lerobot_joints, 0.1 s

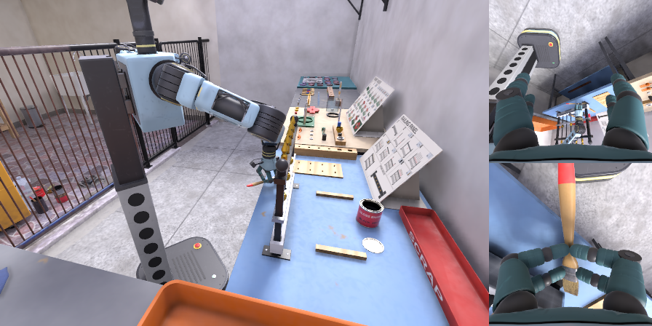R joints 62 39 -100 89 68 -64 -30, 432 -179 22, -3 0 -100, 7 100 0, 0, tips 19 -9 108, 19 7 106, -19 15 106, -19 -15 108. L joints 53 107 -60 107 -60 81 1, 341 439 303, 1 -38 -92, 100 3 0, 112, tips 18 66 131, 19 -66 131, -19 -66 131, -19 66 131. Torso joints 755. Base. Camera -113 -924 618, 44 77 -47, 86 -51 -3
{"right_j1.pos": 62.0, "right_j2.pos": 39.5, "right_j3.pos": -100.1, "right_j4.pos": 88.7, "right_j5.pos": 68.2, "right_j6.pos": -63.7, "right_j7.pos": -30.0, "right_grip.pos": 0, "right_thumb_x.pos": 18.5, "right_thumb_y.pos": -8.6, "right_thumb_z.pos": 108.4, "right_index_x.pos": 18.6, "right_index_y.pos": 6.8, "right_index_z.pos": 106.2, "right_middle_x.pos": -18.6, "right_middle_y.pos": 14.7, "right_middle_z.pos": 105.8, "right_ring_x.pos": -18.6, "right_ring_y.pos": -14.8, "right_ring_z.pos": 108.1, "left_j1.pos": 53.3, "left_j2.pos": 106.9, "left_j3.pos": -60.2, "left_j4.pos": 107.0, "left_j5.pos": -59.5, "left_j6.pos": 80.8, "left_j7.pos": 0.6, "left_grip.pos": 100, "left_thumb_x.pos": 18.4, "left_thumb_y.pos": 66.1, "left_thumb_z.pos": 131.4, "left_index_x.pos": 18.6, "left_index_y.pos": -66.3, "left_index_z.pos": 131.1, "left_middle_x.pos": -18.6, "left_middle_y.pos": -66.0, "left_middle_z.pos": 131.0, "left_ring_x.pos": -18.6, "left_ring_y.pos": 66.2, "left_ring_z.pos": 130.9, "t1.pos": 755.3, "forward.pos": 0.0, "left.pos": 0.0, "turn_left.pos": 0.0}

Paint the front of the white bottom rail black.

{"right_j1.pos": 62.1, "right_j2.pos": 39.6, "right_j3.pos": -99.8, "right_j4.pos": 87.1, "right_j5.pos": 69.0, "right_j6.pos": -63.3, "right_j7.pos": -31.9, "right_grip.pos": 0, "right_thumb_x.pos": 18.5, "right_thumb_y.pos": 2.4, "right_thumb_z.pos": 98.1, "right_index_x.pos": 18.6, "right_index_y.pos": -3.5, "right_index_z.pos": 100.4, "right_middle_x.pos": -18.6, "right_middle_y.pos": 2.0, "right_middle_z.pos": 97.9, "right_ring_x.pos": -18.6, "right_ring_y.pos": 1.2, "right_ring_z.pos": 92.0, "left_j1.pos": 53.3, "left_j2.pos": 106.8, "left_j3.pos": -60.2, "left_j4.pos": 107.0, "left_j5.pos": -59.5, "left_j6.pos": 80.9, "left_j7.pos": 0.6, "left_grip.pos": 100, "left_thumb_x.pos": 18.4, "left_thumb_y.pos": 66.1, "left_thumb_z.pos": 131.4, "left_index_x.pos": 18.6, "left_index_y.pos": -66.0, "left_index_z.pos": 130.8, "left_middle_x.pos": -18.6, "left_middle_y.pos": -65.9, "left_middle_z.pos": 131.1, "left_ring_x.pos": -18.6, "left_ring_y.pos": 66.1, "left_ring_z.pos": 131.0, "t1.pos": 755.3, "forward.pos": 0.0, "left.pos": 0.0, "turn_left.pos": 0.0}
